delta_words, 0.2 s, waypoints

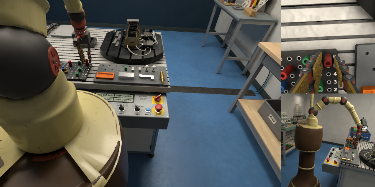R -321 551 907, 1 100 1, 100 -1 -3, 28. Base. Camera 1505, 3 67 74, 100 -4 0

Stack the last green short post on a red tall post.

R right 40 up 30 near 10 tipaway 0 B500500500
